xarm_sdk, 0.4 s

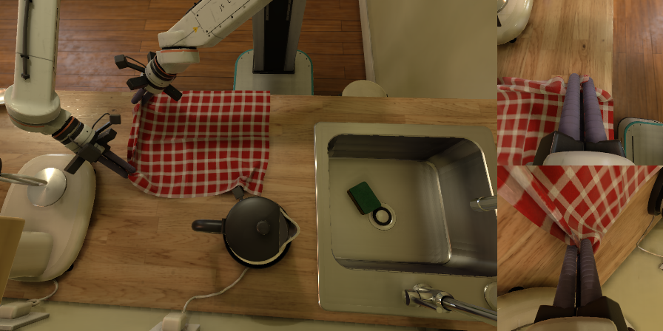R 797 -414 956, 32 46 -83, -27 88 38, 9. L 581 -420 967, 14 -71 -69, -97 -24 5, 9. Camera 963 -43 1601, -29 -6 -96, -5 100 -5
right.set_servo_cartesian([797.1, -413.8, 955.7, 155.2, 23.9, -173.3])
right.set_gripper_position(66)
left.set_servo_cartesian([580.9, -419.8, 966.7, 176.1, -46.3, -73.2])
left.set_gripper_position(64)

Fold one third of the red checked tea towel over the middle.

right.set_servo_cartesian([799.4, -368.6, 977.7, 154.4, 22.1, -176.5])
right.set_gripper_position(35)
left.set_servo_cartesian([581.7, -370.9, 982.3, 178.9, -39.0, -74.2])
left.set_gripper_position(35)
